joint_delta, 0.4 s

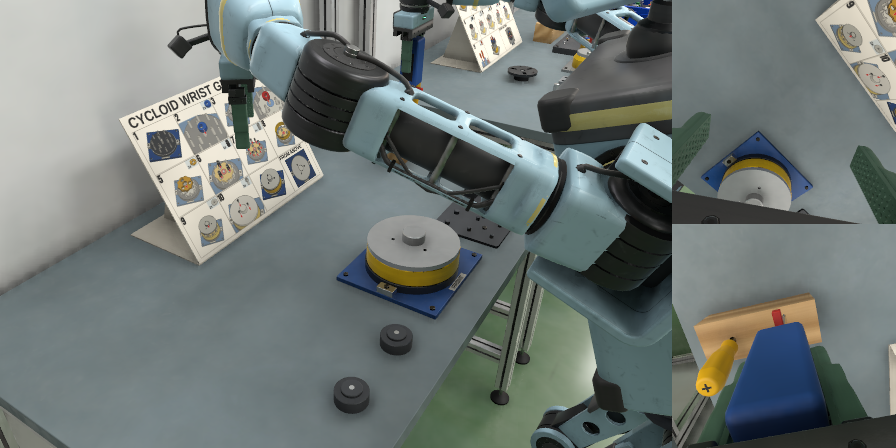R joints 127 41 -99 59 -80 98 16, 610 -381 244, 0 1 -100, -3 100 1, 42. L joints 132 19 -100 54 -72 99 71, 619 188 301, 0 0 -100, 60 -80 0, 110. Torso joints 452. Base. Camera 12 855 688, 46 -70 -54, -84 -54 0

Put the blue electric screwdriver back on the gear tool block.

R483444500388492494443490 L500501500502500500501500 B500500500
